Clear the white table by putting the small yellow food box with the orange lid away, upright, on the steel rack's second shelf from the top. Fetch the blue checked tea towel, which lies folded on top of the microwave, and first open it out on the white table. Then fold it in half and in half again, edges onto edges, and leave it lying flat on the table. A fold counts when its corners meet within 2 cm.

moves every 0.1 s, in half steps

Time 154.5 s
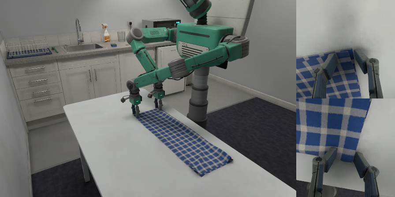C525 R521673581501600497451503587035e483553620 L482673560502600497451503587036e547581523

hold
hold
L502498499
R503500501 L502500499
R503504501 L504504500
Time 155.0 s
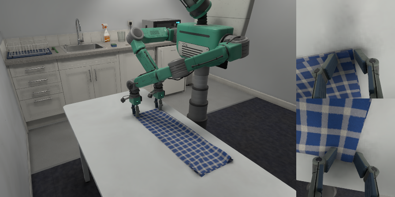C525 R522673581501600497451503587035e483553620 L481673559501600497451503587036e547581523

R503506501 L504504500
R504504498 L502506499
R502506499
R503506501500500500490 L503506501500500500488
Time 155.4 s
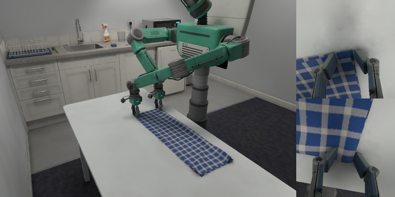C525 R522674581501600496451504587035e483553619 L481673559501600496451504587036e547582524

R498504505 L500506504
R497504511500500500490 L498506510500500500477
R494504514 L496504513
R493506517503500501490 L496504513503500501490
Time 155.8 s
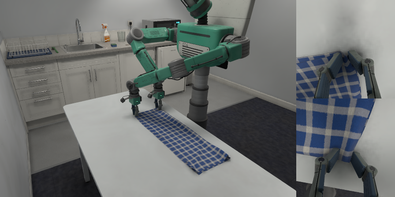C525 R521674582501600496451504587025e482553621 L481674561502600496451504587013e547582526

R492506515503500501490 L497506513503500501493
R494506514503500501490 L498506510500500500493
L499506507500500500493
hold
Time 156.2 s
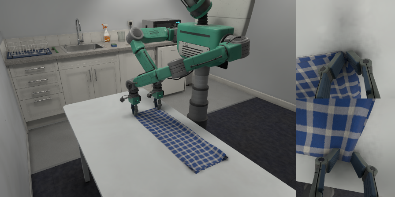C525 R520674584501600496451504587025e482553622 L480674562502600496451504587005e546583529

L503506501503500501495
L503506501
R500506504500500500490
R500504504500500500491 L503506501500500500500
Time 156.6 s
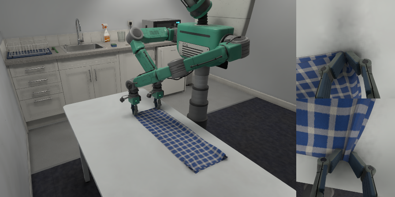C525 R520674584501600496451504587016e482553622 L480674563501600497451504587003e547583528

R500504504503500501491
R502504504503500501491 L503506501
hold
R502504504500500500495
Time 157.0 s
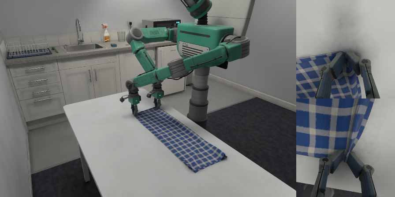C525 R520674584501600497451503587008e482553622 L480674563502600496451504587003e546583529

R502504504500500500495
hold
hold
R502496504503500501500 L504498500503500501500
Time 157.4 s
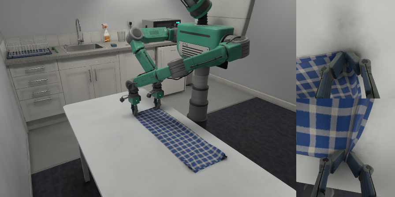C525 R520674584501600496451504587006e482553622 L480674563502600496451504587003e546583529

R502486504505500502500 L504488500504500503500
R504474503508500503500 L505474497506498504500
R504462500508498503500 L506462495506498504500
R504464500 L506462495505500502500
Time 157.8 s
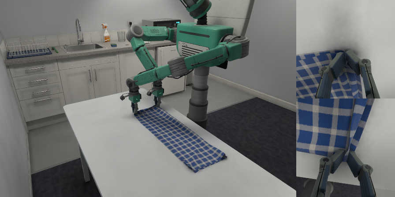C525 R520668585500600501450499587006e483548621 L480669562499600500450500587003e547579523

R504472500505500502490 L505472497505500502500
R503484501 L504484498503500501500
hold
hold
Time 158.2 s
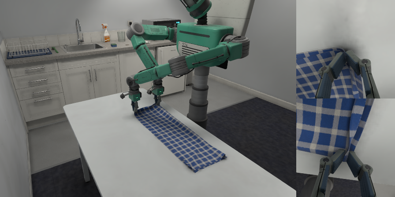C525 R520666585499600503450498587005e484545620 L480666562499600502450498587003e547576520

hold
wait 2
R504490498501500502500 L504490498
R504480498 L504480498503500501500
R506462495504500503500 L504460495504500503500e505486475
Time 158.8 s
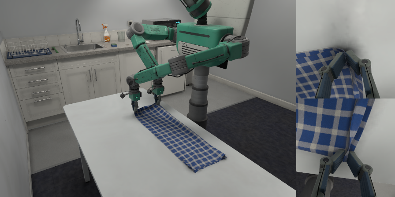C525 R520664584499600503450497587005e484544620 L480665562499600502450498587003e547575519

R505446493506500504500 L505442493506500504500
R506426490510500506500e513448500 L508424489510500506500
R508414489511500508500e518442500 L508414489513500507500
R509416491513500509500e518446500 L509416491514500506500
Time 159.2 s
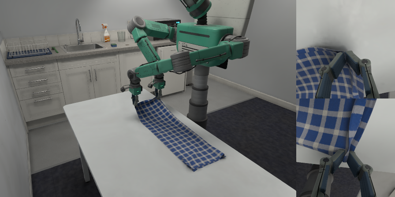C525 R521651583495600508451491586005e487533620 L481651560495600508451490586003e549567509

R509426491513500507500e518454500 L507426492513500504500
R506446495510500506500e512470501 L505446493509500504500
R503466496506500504500e507484501 L504464495506500504500
R502482499 L504482500
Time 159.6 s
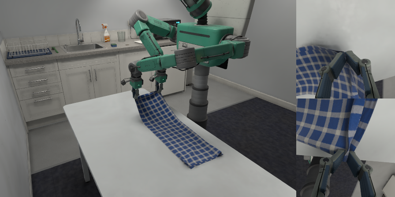C525 R522639581491599514451483586005e490525620 L482640559491599515451483586003e552561502

hold
L501496502
hold
hold
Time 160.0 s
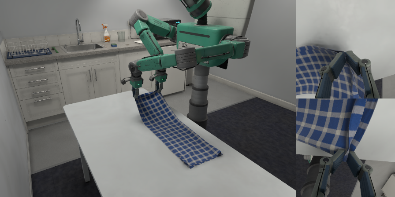C525 R522639581491599515451483586005e490525620 L482639559491598515451482585003e552561502

R503498501
hold
L501498502
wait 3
B500502500
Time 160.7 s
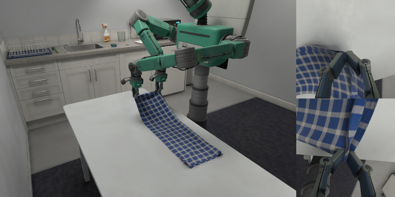C525 R522639581491599515451483586005e491525620 L482639559492598515451482585003e552561502

B500508500
B500518500
B500528500
B500538500
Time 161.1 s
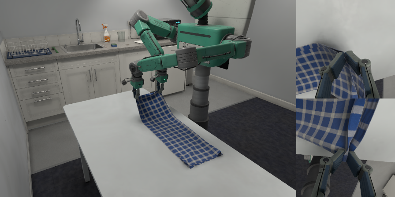C525 R524639577492599514451484586005e494525614 L484639555492599515451483586003e555561496

B500546500
B500553499
B501558499
B501563500
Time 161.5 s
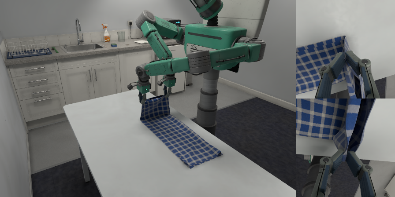C525 R535639558491599515451483586005e505525595 L495639535491598515451482585003e566561477

B500567500
B500570500
B500573500
B500574500
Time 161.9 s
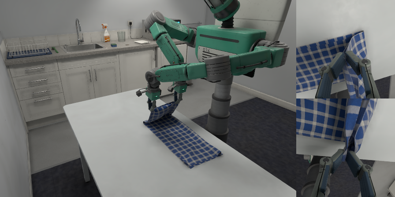C525 R549639533491599515451483586005e518525571 L509639511492598515451482586003e580561453

B500573499
B501572500
B501568500
B500563500
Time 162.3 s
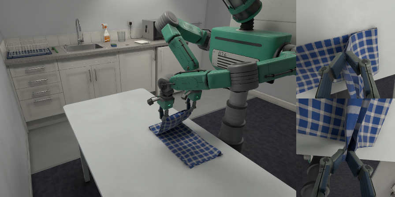C525 R564639507491598515451483586005e533525546 L524639485491598516451482586003e594561428

R500498504 B500557500
B500551500
B500543500
B500535500
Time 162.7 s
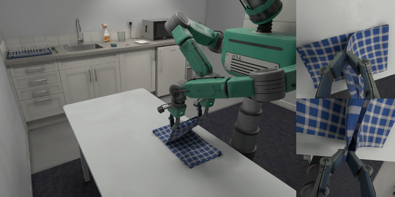C525 R575639488491598515452482586005e544525528 L535639466491598516451482586003e604561410

B500525500
B500516500
hold
hold
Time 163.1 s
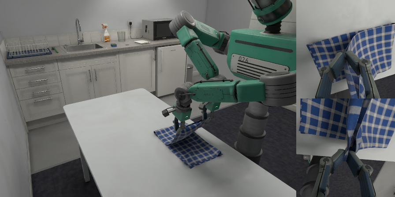C525 R579639482491598515451482586005e547525522 L539639460491598516451482585003e608561404

hold
hold
hold
hold
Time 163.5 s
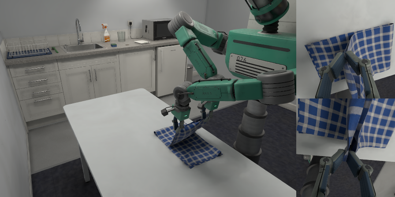C525 R578639483491599515451483586005e547525522 L538639461492598515451483586003e608561404

hold
hold
hold
hold
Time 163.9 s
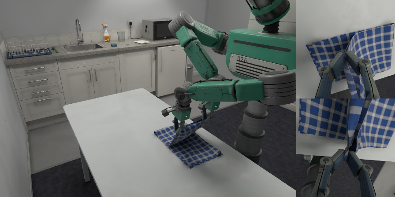C525 R578639482491599515451483586005e547525521 L539639460491598515451482586003e608561403

R509510491504500503500 L507510492504500503500
R514526479510500506500 L515526481509500504500
R525548465516500510500 L525548465515500508500
R530560453519500511500e545572416 L530560458520500512500e544554437
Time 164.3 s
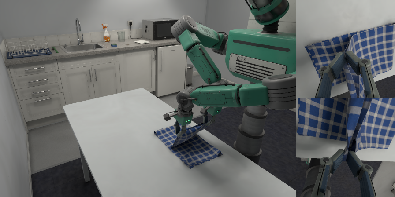C525 R580644479488597521452476584005e552530513 L540644457489597521452477584003e611564398

R536568448522500513500e544598419 L534570451522500513500e552566435
R535570446522500513500e534626435 L534570451524500512500e559568439
R536570448521498514500e532642452 L532568452522500513500e559568448
R532566452520498512500e536646466 L532566457521500514500
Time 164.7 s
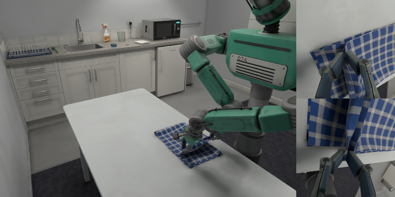C525 R587659468480591536455459579005e560554498 L547659447480591536455459579003e623577384

R528556459517500511500e541632475 L528556463520500512500
R522544469514500511500e543610483 L523544470516500510500
R511524483508498507500e524582499 L510522484510500506500
Re499564516 L504508495
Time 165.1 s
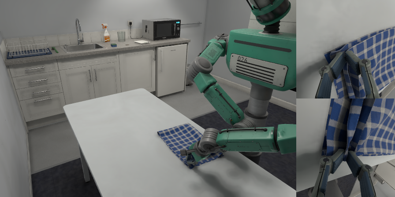C525 R592669460474585546458447573005e567576495 L551669440474585546458447574003e633587379

Re486554525 L499496503
R498500505500500500510e490554525 L500496504500500500510
R503504496504500503500e511544508 L505502497503500501504
R510508488505500504515 L510506488504500503517
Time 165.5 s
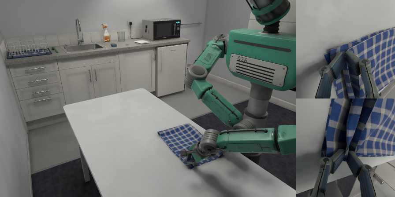C525 R592670460474584547458446573005e566586499 L551669440474584547459446573003e633588378

R511502486505500504500 L511504486504500503500
R508496489501500502519 L509496491503500501520
R505494493495500498500 L506494495496500497500
R504494495487500493500 L504492495488500495526
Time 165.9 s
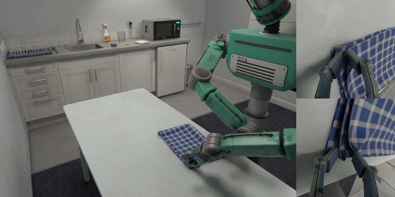C525 R594670457473584547459445573029e569587497 L553670437473584548459445573017e636588376

R504496495480500488500 L505494497478500489500
R504498495471500483500 L504496495471500483500
R504498495466500482500e448498542 L504500495466500482500
R507500492465500480500 L506500490465500480500
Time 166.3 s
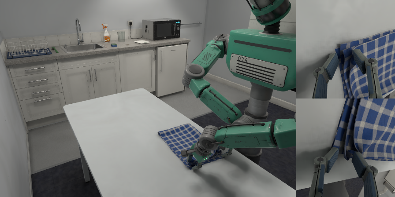C525 R595670456482593531454464581029e560585503 L554670435482593532454463581030e628580380

R513500482465500480500 L514498479465500480500e460472532
R520498469465500480503 L519496468465500480500e469478527
R522486464469500482500 L524486463469500482500
R522470469474500484508e481502521 L519470468472500485507
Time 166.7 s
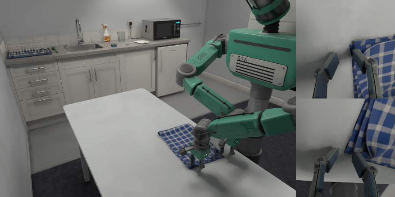C525 R598670450495600508450491586029e554586510 L557670430495600509451490587030e622574385

R509442487484500490500e474484520 L511442486481500489500
R498418505491500496505e468464521 L499416507491500496510
R492416515e471456517 L493414517
R495434516 L495434516499500498500
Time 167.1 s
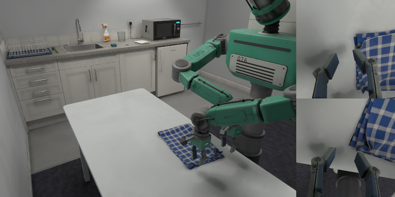C525 R598656449499600500450500587040e548580514 L558656429499600500451499587037e620564385

R497464511 L497464511
L498484505
hold
hold
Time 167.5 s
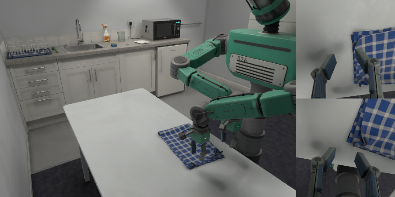C525 R598651450500600500450500587040e547577514 L557651430500600500451500587040e620561385

hold
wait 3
R500496504 L500496504
hold
hold
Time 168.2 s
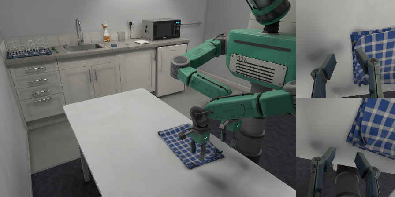C525 R598651450499600500450500587040e547577515 L557651430500600500451500587040e620561386

R499498503
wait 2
R499498507 L500500504500506500500
R495500512500500500493 L499504507500512500496
R489504517 L498510510500522500500
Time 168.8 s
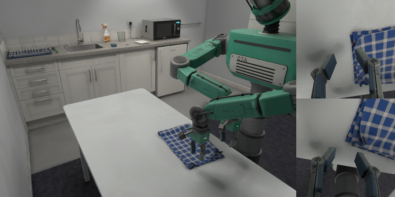C525 R597652451499600500450500587040e546577515 L557652430500600500454500589040e619561386

R484506522499502498487 L497514513498530501493
R481508525e483510529 L497516515498538501500e490520512
R479508529500500500484e481510530 L495516516500540500490e494524514
R480508531 L495516516500540500500
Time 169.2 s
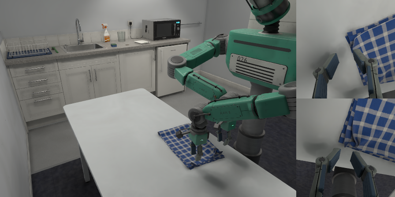C525 R593654456500600500451500587021e543578520 L556656433500600500477500597030e618564388

R481508528500500500494 L495518516500540500497
R481508528 L497518515501540502500
R481508528500500500495 L497518515501540502500
R481508528 L496516513500538500500e492522515
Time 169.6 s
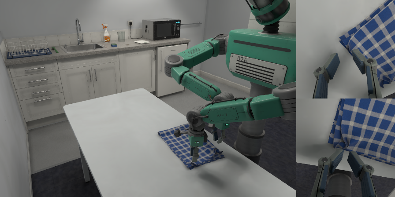C525 R589656461500600500451500587010e540578526 L555660435500600500506500600027e616567391

R481508525e488508529 L496516513500536500497e492524515
R486506521 L497512513500530500500e495518512
R492502515 L498508510499520503500
L501502506500510500500
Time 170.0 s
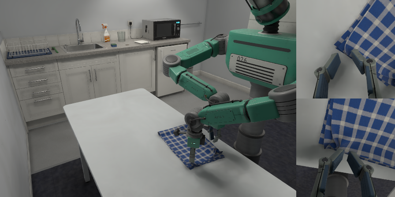C525 R586658465500600500451500587010e538579530 L554663438500600500527500596024e615570393

R499498503500500500503 L501498502500504500500
R501498502500500500503
R501498502500500500503
R503498501500500500503
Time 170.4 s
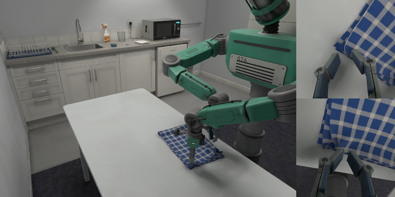C525 R585658466500600500451500587012e537579531 L553663438500600500528500596024e615570394

R503498501500500500497
hold
hold
hold
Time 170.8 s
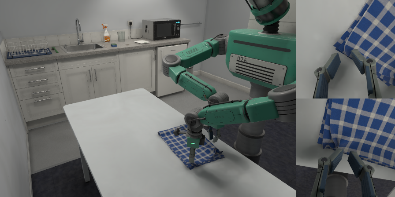C525 R586658466501600500451500587010e537579531 L553663438500600500528500596024e615570394

R500496500
hold
hold
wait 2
R509504495500500500512 L503498501
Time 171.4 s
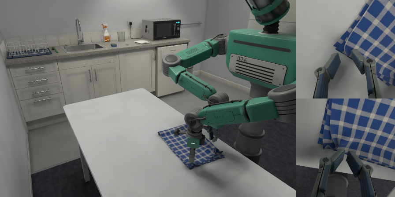C525 R585658465500600500451500587007e537579531 L553663438500600500528500596024e615570393

R519510488500500500534 L501500502
R529518478 L501504502
R533522472499500503540 L502506504
R528528476 L502510504
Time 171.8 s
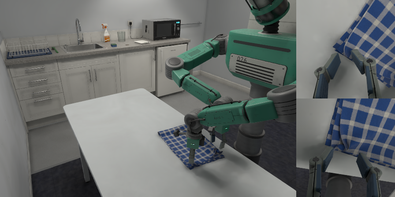C525 R591662461500600500451500587048e541581525 L553665438500600500528500596024e614571394

R521528485e519526484 L501514502
R510530493 L501518502
R505530497 L501518502
R502522499 L501514502
